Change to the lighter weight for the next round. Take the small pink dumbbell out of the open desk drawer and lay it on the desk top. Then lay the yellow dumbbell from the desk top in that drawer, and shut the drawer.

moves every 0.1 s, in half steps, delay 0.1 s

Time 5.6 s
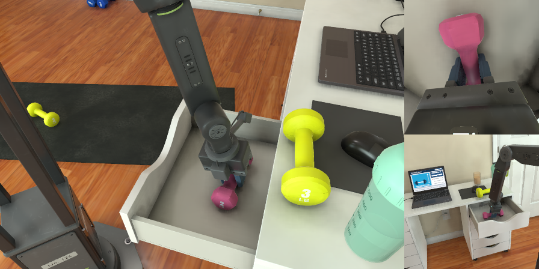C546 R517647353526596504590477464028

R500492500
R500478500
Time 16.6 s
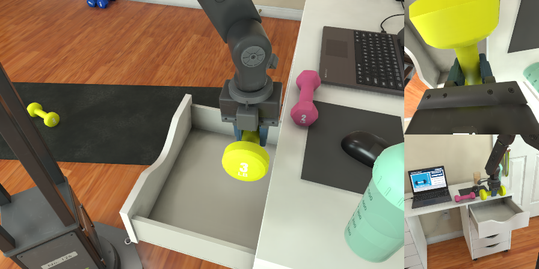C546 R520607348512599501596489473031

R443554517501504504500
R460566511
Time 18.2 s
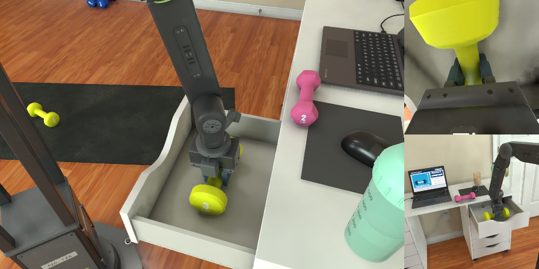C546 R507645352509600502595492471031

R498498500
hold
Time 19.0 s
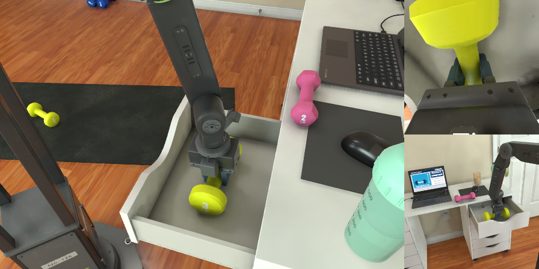C546 R507645352509600502595492470031

hold
R500500500500500500500
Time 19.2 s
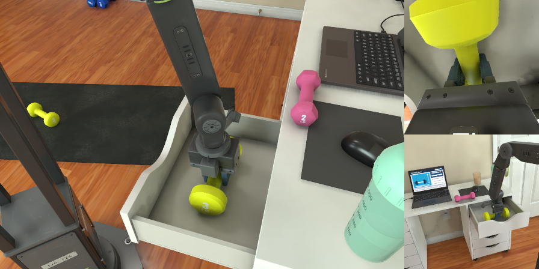C546 R507645352510600502595491471031

hold
hold
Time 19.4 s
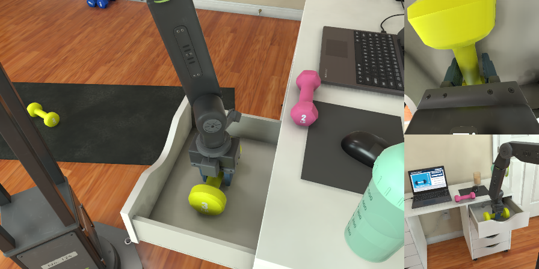C546 R508644352510600502595491471045

hold
hold
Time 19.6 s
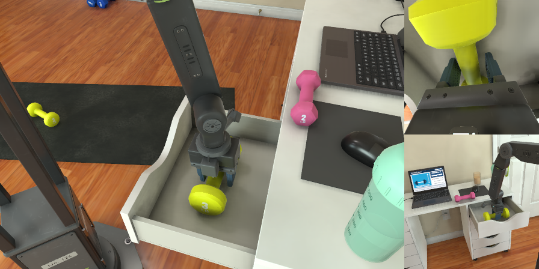C546 R507644352510600502595491471052

R498490500
R498472500
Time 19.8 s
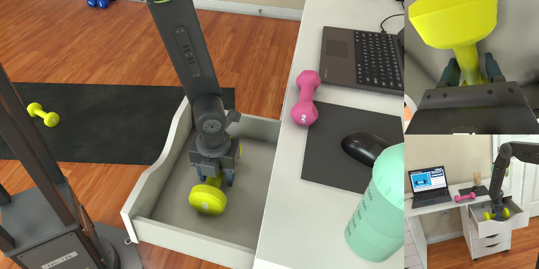C546 R507644352509600502595491471052

R496446501500502500500
R491422502
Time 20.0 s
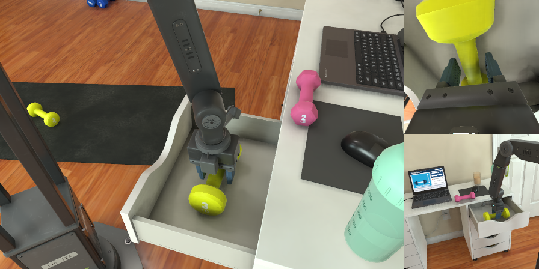C546 R507641352510600502595491470052

R467424511
R433442521
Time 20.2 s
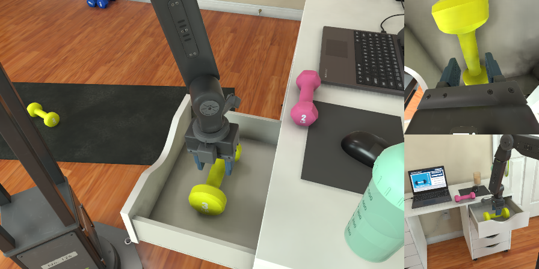C546 R506632352510599502595491470052

R405470529
R396488531502500500500
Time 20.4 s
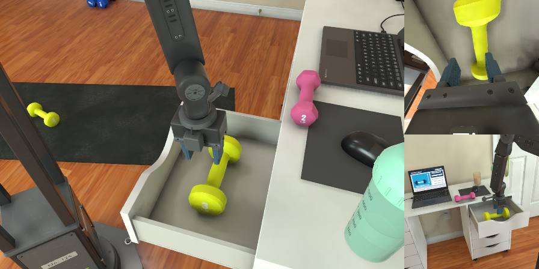C546 R498627355510600502595491470052

R392500532
R391502534502500500500
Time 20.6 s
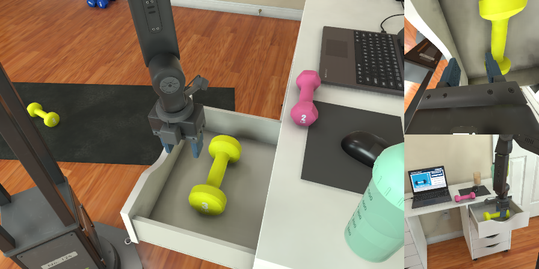C546 R487626359510599503595491470052

R393506535
R398512532504498501500
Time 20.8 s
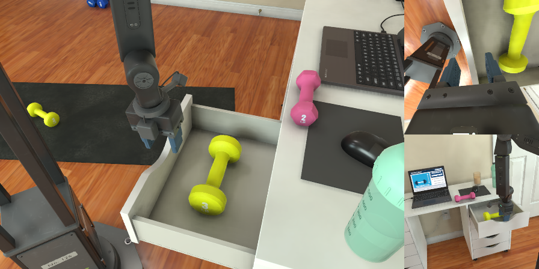C546 R478626361510599503595491470052

R423538523
R458566513
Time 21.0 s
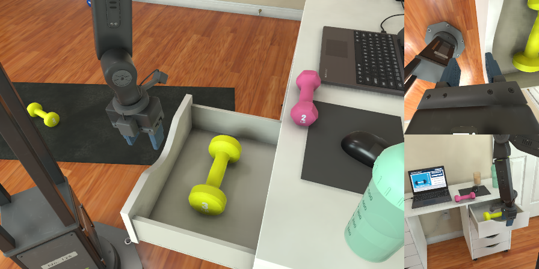C546 R465628366510599504595492470052

R486570505
R498554501
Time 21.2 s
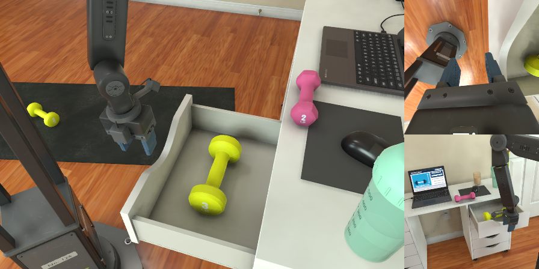C546 R462634367510599504595492470052

R500530500
hold
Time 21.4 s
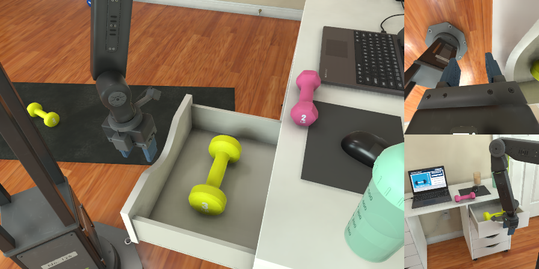C546 R462641367510599504595492470052

hold
hold
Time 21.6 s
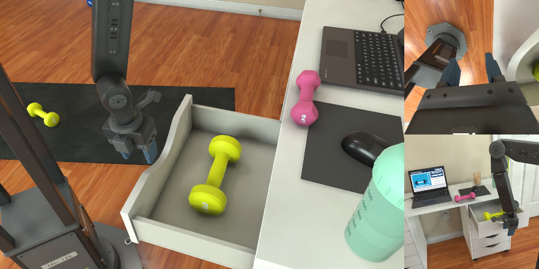C546 R462641367510599504595492470052

hold
hold
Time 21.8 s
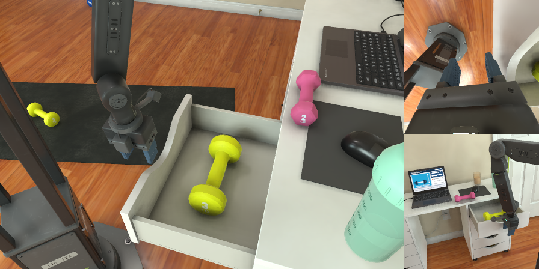C546 R462641367510599504595492470052

R500498500
hold
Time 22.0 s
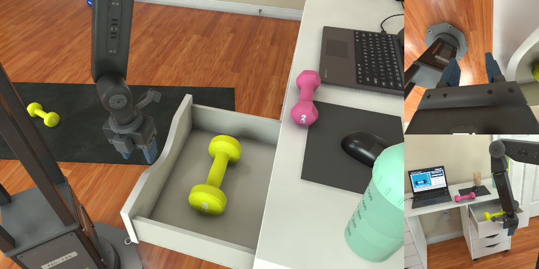C546 R462641367510599504595492470052

hold
hold
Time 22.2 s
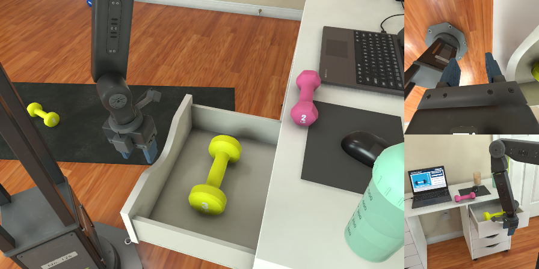C546 R462641367510599504595492470052

R513500497
R527500492500500498540
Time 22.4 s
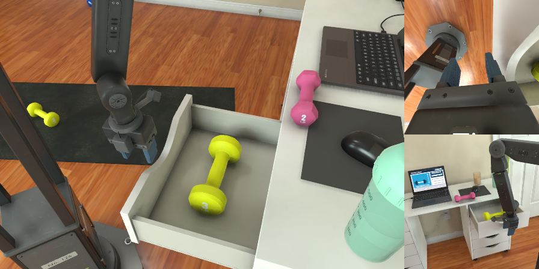C546 R462641367509599504595492470052

R538500488501502496540
R544500486501500494540
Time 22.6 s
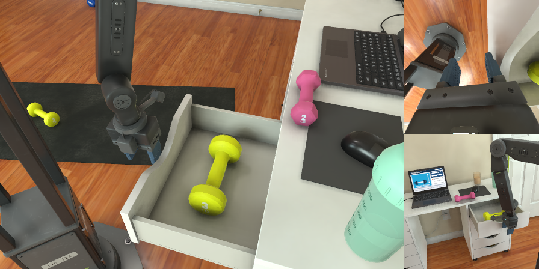C546 R465641366510599505595491470052

R557498483499500494540
R570498479499500494532
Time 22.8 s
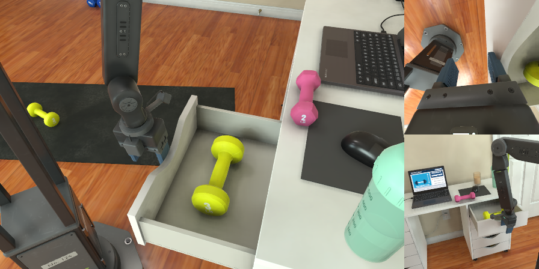C546 R470641364512599505595490470066

R583498478500502492500
R588498475500500492500
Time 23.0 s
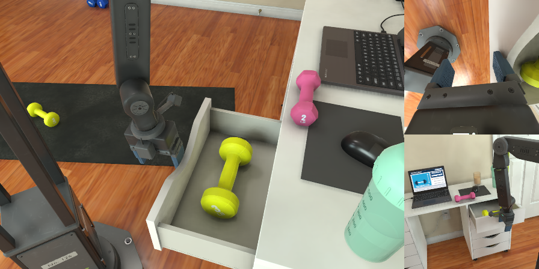C546 R477641362514599505595488470084

R592498474500500492500
R590498474498500491500
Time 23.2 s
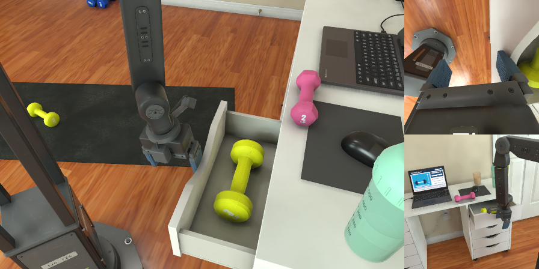C546 R484641360516599505594486470093

R590498474498500489500
R590496474498500489500
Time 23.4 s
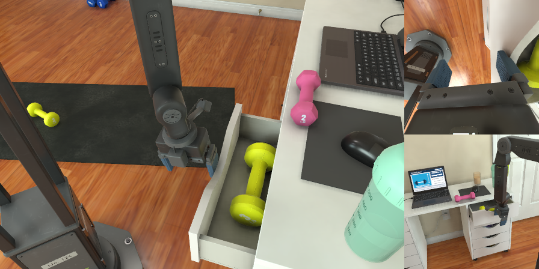C546 R495641356519598504594484469093

R588496473498500489500
R584496474498500491500
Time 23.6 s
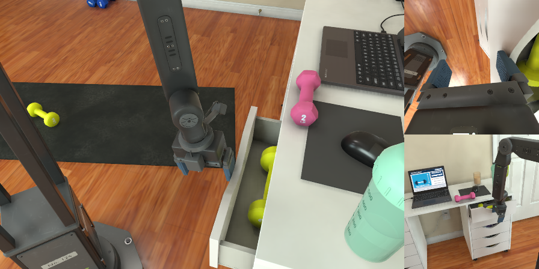C546 R505641353521598504593481469093

R571496477500500492500
R558496481500500492500
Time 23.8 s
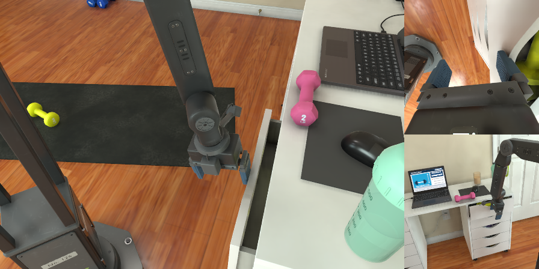C546 R513641351524597503593478469093

R541498485
R529498488
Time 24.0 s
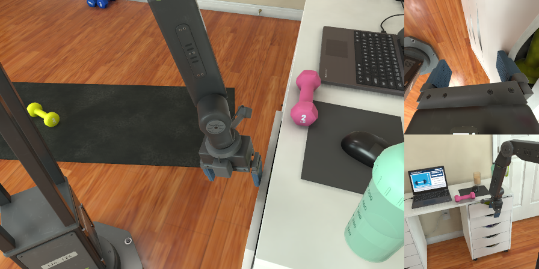C546 R518641350526597503592476469093

R516500491499498498500
R505500495
